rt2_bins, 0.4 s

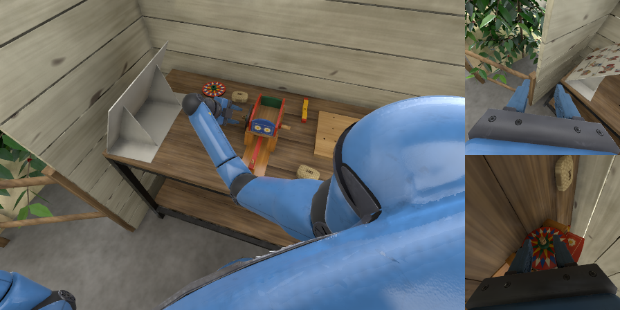R 604 -379 90, 4 -77 -64, 43 -56 70, 42. L 589 338 293, 81 -14 -57, -17 -99 0, 50. Base. Head -32 55. Camera 92 -38 691, 48 -30 -82, -53 -85 0

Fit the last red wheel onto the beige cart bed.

0 128 136 160 188 77 129 142 91 111 88 128 128 128 119 128 128 128 128 128
